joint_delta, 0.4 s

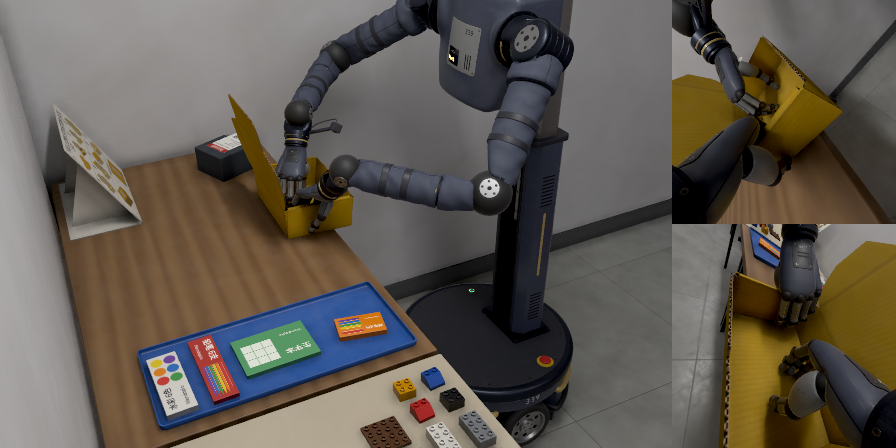R joints 49 41 -71 95 62 -45 -5, 526 -106 819, 0 1 -100, 58 81 1, 39, tips 15 20 125, 21 74 126, 5 74 125, -12 74 121, -27 77 109. L joints 37 24 -49 87 60 -59 -60, 556 40 822, 35 0 -94, 2 100 0, 4, tips 16 -45 121, 21 -63 124, 4 -64 124, -12 -64 121, -28 -64 109. Torso joints 727. Base. Camera 1060 1442 1733, -32 -79 -52, -91 40 -5

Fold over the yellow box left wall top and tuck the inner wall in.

R498499499498499501499501t500499499i500500499m499501501r500500500l500500500 L448523497567378613497496t503476487i499518493m501510496r501506498l500502499 B500500500
